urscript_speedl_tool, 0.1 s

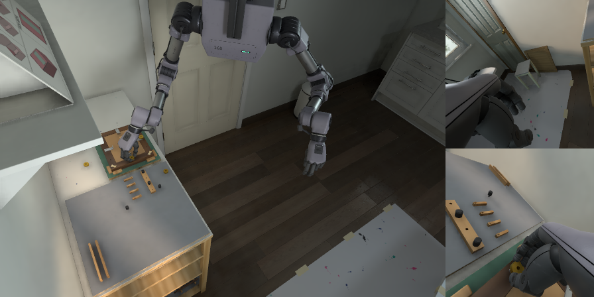R -369 1080 906, 0 100 -2, -57 -2 -82, 17, tips 15 31 124, 22 63 125, 5 64 125, -12 42 56, -28 40 51. L 445 940 772, -1 100 0, 14 1 99, 34, tips 15 -23 124, 23 -71 125, 5 -71 125, -11 -40 66, -27 -38 60. Base. Camera 1142, 6 73 68, 100 -8 0

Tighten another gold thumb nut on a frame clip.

speedl(in_tool([0.004, 0.003, -0.008, -0.02, -0.03, 2.06]), a=5) # right
rq_move(248) # right
set_thumb([0.000, 0.000, 0.000]) # right
set_index([0.000, 0.000, 0.000]) # right
set_middle([0.000, 0.000, 0.000]) # right
set_ring([0.000, 0.000, 0.000]) # right
set_little([0.000, 0.000, 0.000]) # right
speedl(in_tool([0.000, 0.000, 0.000, 0.00, 0.00, 0.00]), a=5) # left
rq_move(165) # left
set_thumb([0.000, 0.000, 0.000]) # left
set_index([0.000, 0.000, 0.000]) # left
set_middle([0.000, 0.000, 0.000]) # left
set_ring([0.000, 0.000, 0.000]) # left
set_little([0.000, 0.000, 0.000]) # left
set_base([0.000, 0.000, 0.00])
